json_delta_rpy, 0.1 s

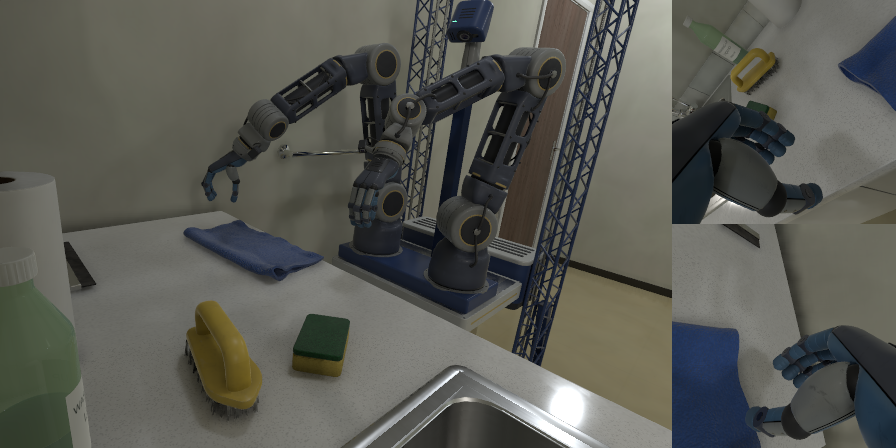R 623 -288 1004, 0 0 -100, 70 -71 0, 40, tips 13 13 105, 18 65 105, 4 66 105, -10 66 102. L 526 88 1037, 0 0 -100, -98 -22 0, 40, tips 13 -13 105, 18 -66 105, 3 -66 105, -11 -66 102. Camera 1083 568 1245, -68 -67 -30, -72 69 7

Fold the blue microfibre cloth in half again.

{"right": {"position": {"x": 3.4, "y": 0.5, "z": -3.7}, "rotation": {"roll": 0.2, "pitch": 0.0, "yaw": -3.9}, "grip": 0.50}, "left": {"position": {"x": 0.7, "y": 9.4, "z": 0.8}, "rotation": {"roll": -0.2, "pitch": 0.2, "yaw": 0.2}}}
